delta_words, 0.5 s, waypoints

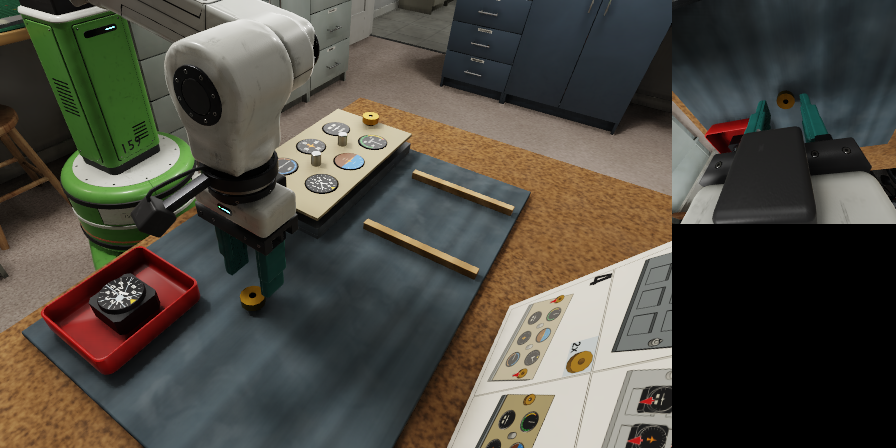R -80 361 327, 0 100 1, 81 1 -58, 44. Camera 421, 2 66 75, 100 -4 0

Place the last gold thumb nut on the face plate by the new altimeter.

R left 3 down 20 near 7 tipaway 0
